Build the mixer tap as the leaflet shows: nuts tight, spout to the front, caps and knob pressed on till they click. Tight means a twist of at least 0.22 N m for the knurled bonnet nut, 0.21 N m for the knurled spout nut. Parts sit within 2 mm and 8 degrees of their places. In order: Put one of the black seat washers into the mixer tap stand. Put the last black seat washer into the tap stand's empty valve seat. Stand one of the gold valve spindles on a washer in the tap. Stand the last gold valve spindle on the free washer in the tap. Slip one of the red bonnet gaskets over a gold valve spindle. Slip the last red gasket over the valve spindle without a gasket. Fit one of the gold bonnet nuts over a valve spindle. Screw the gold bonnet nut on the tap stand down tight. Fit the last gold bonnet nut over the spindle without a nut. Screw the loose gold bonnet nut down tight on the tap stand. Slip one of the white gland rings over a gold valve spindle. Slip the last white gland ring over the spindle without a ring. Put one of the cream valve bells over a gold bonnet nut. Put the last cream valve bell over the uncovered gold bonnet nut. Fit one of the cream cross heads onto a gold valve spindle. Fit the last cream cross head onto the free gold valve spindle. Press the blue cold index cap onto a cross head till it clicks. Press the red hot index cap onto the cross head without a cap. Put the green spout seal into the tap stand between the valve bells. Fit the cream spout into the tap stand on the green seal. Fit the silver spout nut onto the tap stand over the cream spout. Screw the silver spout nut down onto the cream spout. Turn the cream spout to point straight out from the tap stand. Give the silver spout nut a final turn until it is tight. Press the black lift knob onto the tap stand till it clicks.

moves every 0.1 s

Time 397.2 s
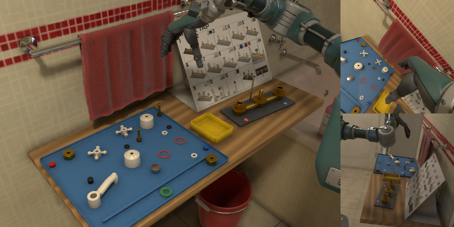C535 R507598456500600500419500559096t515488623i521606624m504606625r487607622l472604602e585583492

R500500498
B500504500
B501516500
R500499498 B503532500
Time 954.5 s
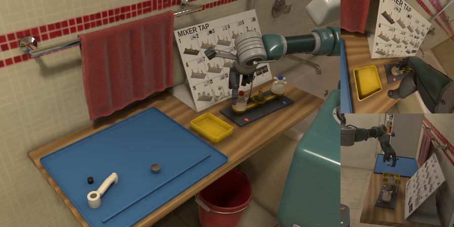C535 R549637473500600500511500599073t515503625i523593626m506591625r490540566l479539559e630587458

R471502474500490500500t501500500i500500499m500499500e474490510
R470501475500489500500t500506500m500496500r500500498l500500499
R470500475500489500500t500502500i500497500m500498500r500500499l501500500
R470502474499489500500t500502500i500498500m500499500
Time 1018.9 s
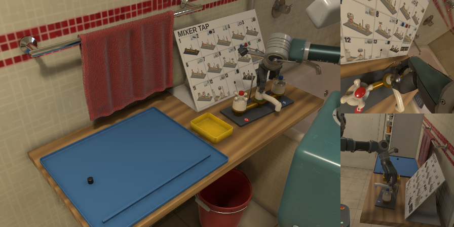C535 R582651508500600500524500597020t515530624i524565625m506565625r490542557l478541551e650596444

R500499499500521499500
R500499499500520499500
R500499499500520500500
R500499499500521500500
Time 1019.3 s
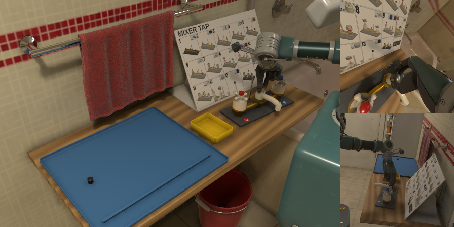C535 R582651508500600500550500586020t515530624i524565625m506565625r490542556l478542550e644593449

R500499499500521500500
R500499499500520500500
R500498499500520500500
R500498499500520499500
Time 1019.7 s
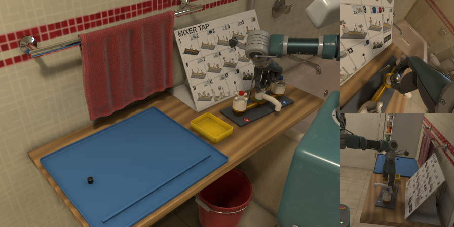C535 R582651508500600500573500568020t515529624i524565625m506565625r490542556l478542550e638591454

R500499499500521499500
R500499499500521500500e483492509
R500498499500520500500e484492508
R500498499500520500500e484493507
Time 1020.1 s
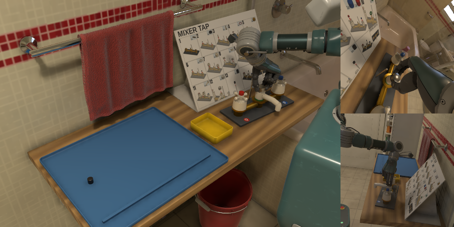C535 R582651508500600500590500544020t515529624i524565625m506565625r490542556l478542550e631588458

R500499499500520500500e485495507
R501499499500521500500e486495506
R501499498500520500500
R501499498500520500500
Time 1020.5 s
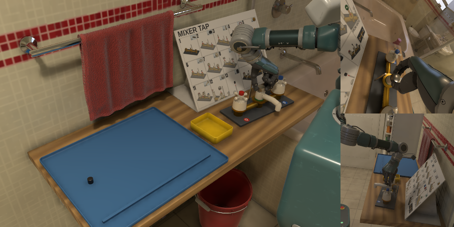C535 R582651508500600500599500517020t515529624i524565625m506565625r490542556l478542550e625586461

R501499499500520500500
R501498499500521500500
R501498499500521500500
R501499499500520500500
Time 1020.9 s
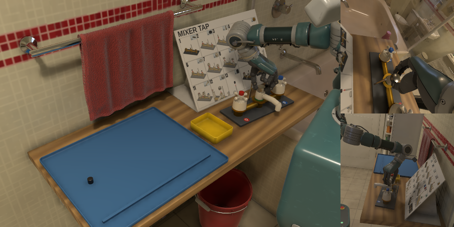C535 R582651508500600500600500492020t515529624i524565625m506564625r490542556l478542550e621585463

R501499499500520500500
R500499499500520500500
R500499499500520500500
R500499499500518500500
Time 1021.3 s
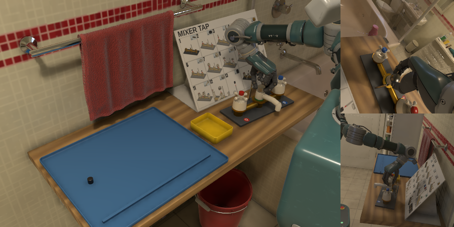C535 R582651508500600500592500461020t515529624i524565625m506565625r490542556l478542550e617585464

R501499498500514500500
R501499498501510500500
hold
R500499498500502500500
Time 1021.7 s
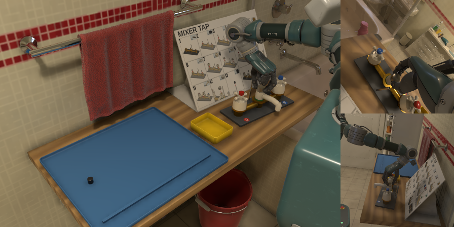C535 R582651508500600500585500447020t515529624i524565625m506564625r490542556l478542550e615586464

hold
Rt503513497i499494499r500501499
hold
hold
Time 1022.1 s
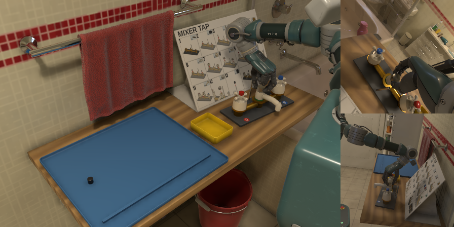C535 R582651508500600500585500447020t516529625i524565625m506564625r490543556l478542550e615586464

R501499499
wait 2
Rt502511497i499494498m500496499
Rt501504499i500498499m500498499
Rt500499500i500501500m500501500
Rt500499500
Rt500498500i500502500m500502500
Rt500498500i500503500m500502500
R500499498t500495500i500505500m500505500r500500501
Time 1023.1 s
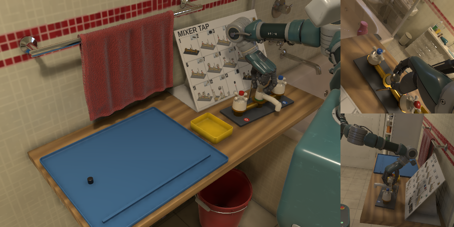C535 R582651508500600500585500447025t515527625i524567625m506567625r490543555l478542550e615586464

Rt500494500i500505500m500506500r500499502l500499501
Rt500496500m500504500r500498506l501498505
Rr500499504l501497505
Rr500499506l501498506
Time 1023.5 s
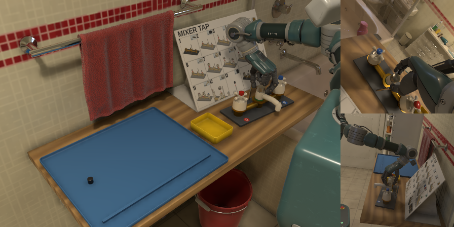C535 R582651508500600500585500447035t515522625i524572625m506572625r490541560l479540554e615586464

R500499499500497500500r500499505e498497500
R500499499500493500500l500500503e499496500
R500499499500487500500
R501499498500483500500r500500501l500500502
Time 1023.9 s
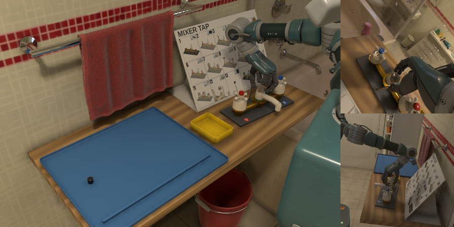C535 R582651509500600500589500455036t515521625i524572625m506572625r490540565l479539558e616585464

R501499498500478500500
R500499498500473500500
R500499498501469500500
R500499498501466500500
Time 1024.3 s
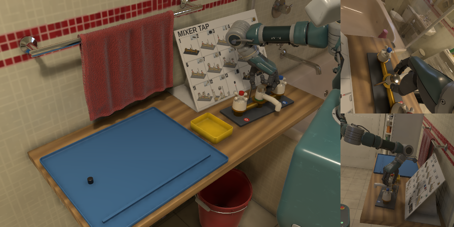C535 R582651508500600500599500490036t515521625i524572625m506572625r490540566l479539560e621585462

R500499498500464500500
R500499498500463500500
R500499499500463500500
R500499499500463500500
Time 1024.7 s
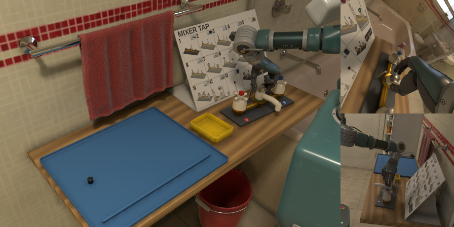C535 R582651508500600500592500540036t515521625i524572625m506572625r490540566l479539560e630588458

R500499498500463500500
R500499498501463500500
R500499498501463500500e530516479
R501499498500464500500e530518477
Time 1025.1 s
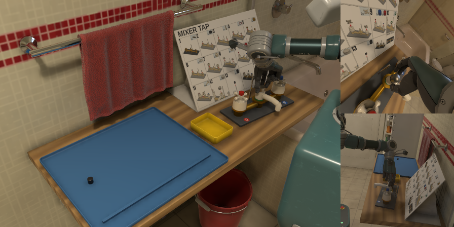C535 R582651508500600500559500581036t515521625i524572625m506572625r490540566l479539560e642592451

R501500499500467500500e527517477
R500499499500470501500
R499500498500475501500
R500500498500480500500
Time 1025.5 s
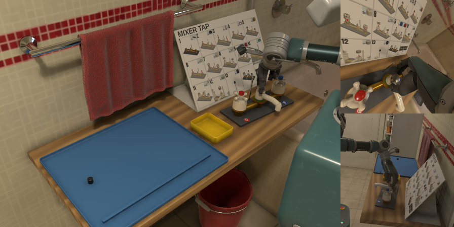C535 R582651508500600500520500598036t515521625i524572625m506572625r490540566l479539560e651598444

R500500498501485500500
R500500499501489500500
R500500498500494500500
hold
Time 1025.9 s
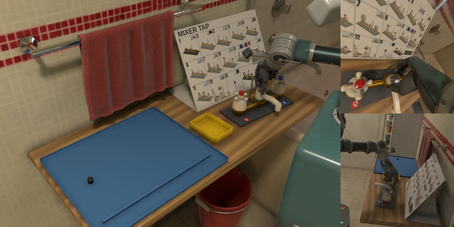C535 R582651508501600500503500600036t515521625i524572625m506572625r490540566l479539560e653599441

R500499499
Rt500503500i500498500m500498500
Rt500506500i500495500m500495500
Rt500507500i500495500
Rt500506500i500495500m500495500
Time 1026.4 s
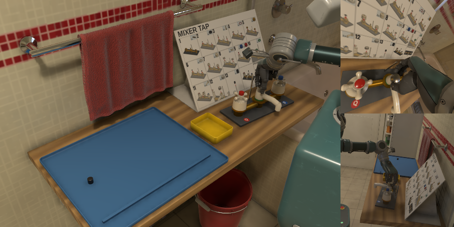C535 R582651508500600500504500600027t515526625i524568625m506568625r490540566l479539560e653599441

Rt500506500i500495500m500495500
Rt500500499i500495500m500495500
Ri500495500m500499500
Rt500506498i500499499m500498499
Rt500511498i499498499m500497498r500500499l500500498
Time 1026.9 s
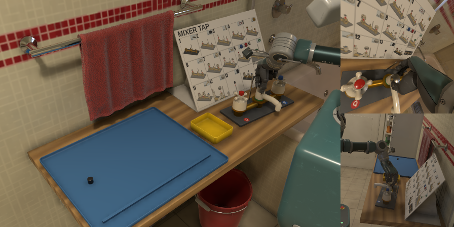C535 R582651508500600500504500600022t515527624i524563626m506565626r490540566l479539560e653599441

Rt501515497i499496499m500495498r500500497
Rt501514497i499495499m500494498l501500497
Ri499494498r500500497l501501497
Rr500500497
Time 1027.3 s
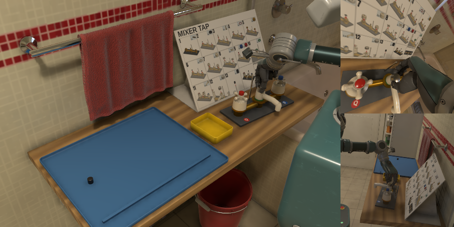C535 R582651508500600500504500600020t515530625i524564625m506565625r490540562l479540556e653599441

Rl500500498
R500499499500502500500r500500497l500500498
R500499499500506500500
R500499499500511500500r500501497l500501498
R500499499500515500500
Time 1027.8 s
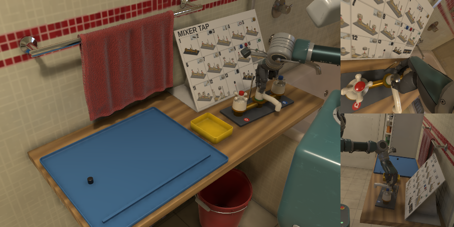C535 R582651508500600500511500599020t515530625i524563625m506565625r491541559l479540553e652598442

R500499499500518500500
R500499498500519500500i499495499r499501498l500501498
R500499498500520500500
R500499499500521500500
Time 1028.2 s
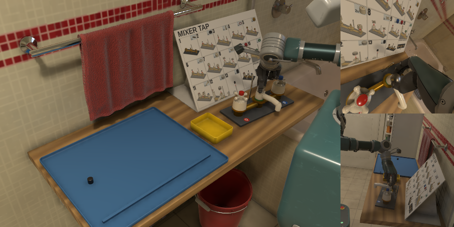C535 R582651508500600500537500593020t515530625i524564625m506565626r490542556l479541551e647595447

R500499499500521500500
R500499499500520500500
R500499499500520500500
R500499499500520499500
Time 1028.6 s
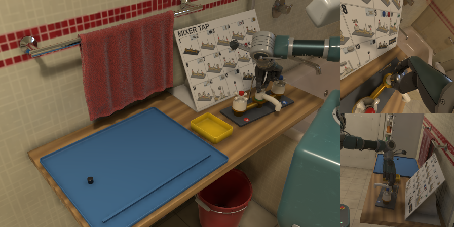C535 R582651508500600500562500579020t515530625i524564625m506565626r490542556l478541551e641592452

R500499499500521499500
R500499499500521500500
R500499499500520500500
R500498499500520500500
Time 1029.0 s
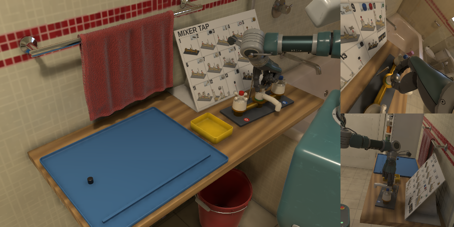C535 R582651508500600500582500558020t515530625i524564625m506565626r490542556l478541551e634589456

R500498498500520500500
R500499498500521500500
R500499498500521500500
R500499498500520500500e484493506
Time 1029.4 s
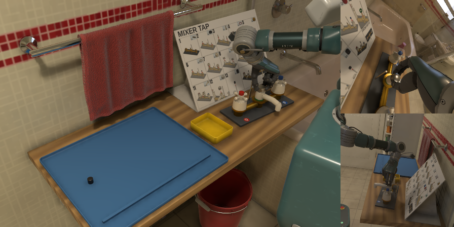C535 R582651508500600500595500531019t515530625i524564626m506565626r490542556l478541551e628587459

R500499498500520500500
R501498498500520500500t502512497m499492497r500501500l500501500
R501499498500520500500
R501499499500520500500
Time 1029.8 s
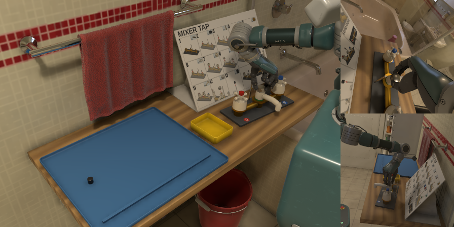C535 R582651508500600500600500504019t516530625i524564626m506565625r490542556l478542551e623585462

R500499498500521500500
R500499498500521500500
R501499498500520500500
R501498499500520500500
